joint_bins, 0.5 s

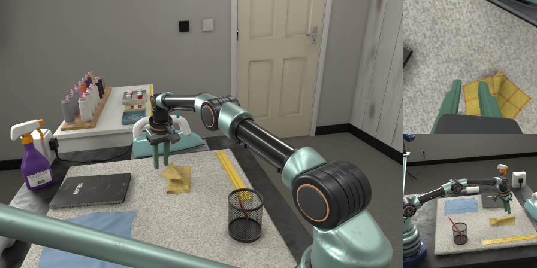R joints -22 76 28 64 0, 599 241 821, 20 8 -98, 37 -93 0, 23. Camera -256 231 1293, 90 -14 -40, -17 -99 -4

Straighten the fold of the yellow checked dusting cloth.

128 130 124 130 126 73
